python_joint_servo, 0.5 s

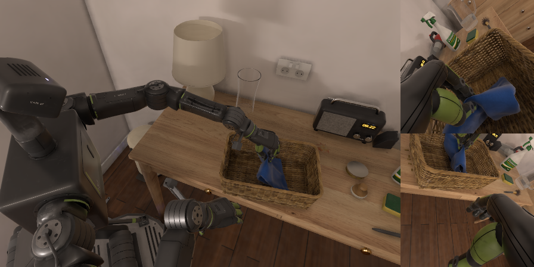R joints 102 77 -91 136 -109 71 -130, 396 -251 180, 0 -1 -100, 98 21 0, 89, tips 15 -5 124, 21 99 125, 4 99 125, -13 99 121, -28 98 105. L joints 88 3 -92 51 71 -38 24, 685 -85 131, 20 -14 -97, -81 54 -24, 0, tips 15 -34 123, 21 -48 125, 5 -47 126, -13 -47 121, -28 -49 109. Torso joints 330. Camera 263 -506 863, 23 64 -73, 93 -36 -3
right.servo_j([1.781, 1.346, -1.595, 2.369, -1.898, 1.233, -2.263])
right.gripper.move(0.089)
right.move_thumb(0.015, -0.005, 0.124)
right.move_index(0.021, 0.099, 0.125)
right.move_middle(0.004, 0.099, 0.125)
right.move_ring(-0.013, 0.099, 0.121)
right.move_little(-0.028, 0.098, 0.105)
left.servo_j([1.528, 0.053, -1.608, 0.891, 1.244, -0.660, 0.417])
left.gripper.move(0.000)
left.move_thumb(0.015, -0.034, 0.123)
left.move_index(0.021, -0.048, 0.125)
left.move_middle(0.005, -0.047, 0.126)
left.move_ring(-0.013, -0.047, 0.121)
left.move_little(-0.028, -0.049, 0.109)
torso.move(0.330)

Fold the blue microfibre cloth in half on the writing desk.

right.move_index(0.021, 0.098, 0.126)
right.move_ring(-0.013, 0.100, 0.121)
right.move_little(-0.028, 0.099, 0.106)
left.servo_j([1.563, 0.065, -1.587, 0.919, 1.258, -0.707, 0.417])
left.move_thumb(0.021, -0.070, 0.104)
left.move_index(0.018, -0.026, 0.113)
left.move_middle(0.005, -0.036, 0.119)
left.move_ring(-0.013, -0.048, 0.122)
